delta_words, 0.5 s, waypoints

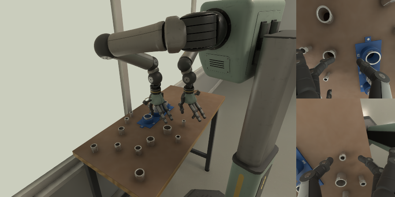R 217 560 901, 1 100 -1, 63 -2 -77, 64, tips 0 -42 145, 23 102 129, 0 40 146, -23 102 129. L 24 539 866, 0 100 -1, -64 1 77, 55, tips 0 38 145, 23 -103 129, 0 -35 146, -23 -100 131. Base. Camera 645, -2 44 90, 100 5 0

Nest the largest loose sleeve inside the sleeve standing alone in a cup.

R right 0 tipaway 0 open 1t500500500i500500500m500500500r500500500 L left 48 down 9 near 188 tipnear 1 open 1t500501500i500500500m500500500r500497498 B500500500
